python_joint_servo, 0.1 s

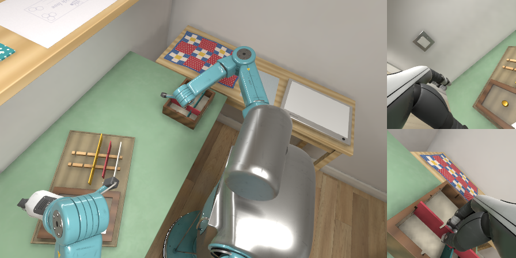R joints 121 66 -124 127 69 -110 154, 395 -411 888, -1 -7 -100, -8 -99 7, 0, tips 15 39 124, 20 54 125, 4 53 125. L joints 101 46 -41 109 71 -115 48, 504 260 1157, 0 0 -100, -100 0 0, 96, tips 15 12 123, 21 -106 124, 4 -106 125. Torso joints 230. Base. Camera 273 341 1779, 4 -58 -81, -92 -33 19
right.servo_j([2.114, 1.155, -2.168, 2.225, 1.208, -1.913, 2.682])
right.gripper.move(0.000)
right.move_thumb(0.015, 0.039, 0.124)
right.move_index(0.020, 0.054, 0.125)
right.move_middle(0.004, 0.053, 0.125)
left.servo_j([1.762, 0.808, -0.723, 1.903, 1.237, -2.011, 0.830])
left.gripper.move(0.096)
left.move_thumb(0.015, 0.012, 0.123)
left.move_index(0.021, -0.106, 0.124)
left.move_middle(0.004, -0.106, 0.125)
torso.move(0.230)
base.move(0.000, 0.000, 0.000)

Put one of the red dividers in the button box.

right.servo_j([2.103, 1.153, -2.171, 2.222, 1.200, -1.906, 2.688])
right.move_thumb(0.014, 0.048, 0.121)
right.move_index(0.021, 0.049, 0.123)
right.move_middle(0.004, 0.050, 0.123)
